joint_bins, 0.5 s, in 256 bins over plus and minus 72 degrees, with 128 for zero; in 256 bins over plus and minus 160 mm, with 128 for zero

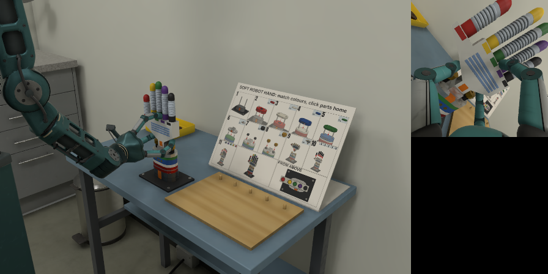R joints 34 -4 46 118 -52 -81, 453 -129 165, 91 -40 15, -42 -76 49, 78, tips 0 -47 152, 42 24 153, -40 23 152. Torso joints 830. Base. Camera -506 -655 590, 86 34 -38, 37 -93 -1

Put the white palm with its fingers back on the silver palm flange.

127 128 128 129 128 128 159 128 122 128 133 131 128 123 131 128 128 128 128 128
